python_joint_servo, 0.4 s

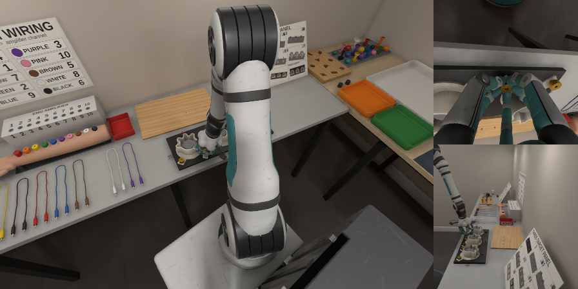R joints 27 28 130 42 19 -97, 463 -143 34, 22 13 -97, 83 49 25, 18, tips 0 -15 146, 15 -5 146, 13 12 146, -8 16 146, -15 -4 146. Torso joints 679. Base. Head -37 54. Camera 0 141 816, 47 -36 -81, -60 -80 0
arm.servo_j([0.467, 0.493, 2.263, 0.733, 0.325, -1.689])
arm.gripper.move(0.018)
arm.move_thumb(0.000, -0.015, 0.146)
arm.move_index(0.015, -0.005, 0.146)
arm.move_middle(0.013, 0.012, 0.146)
arm.move_ring(-0.008, 0.016, 0.146)
arm.move_little(-0.015, -0.004, 0.146)
torso.move(0.679)
base.move(0.000, 0.000, 0.000)
head.move(-0.643, 0.935)

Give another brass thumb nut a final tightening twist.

arm.servo_j([0.435, 0.468, 2.314, 0.849, 0.220, -1.489])
arm.gripper.move(0.016)
arm.move_thumb(0.000, 0.010, 0.128)
arm.move_index(-0.018, 0.005, 0.118)
arm.move_middle(-0.014, -0.013, 0.118)
arm.move_ring(0.010, -0.016, 0.117)
arm.move_little(0.019, 0.006, 0.119)
head.move(-0.640, 0.933)
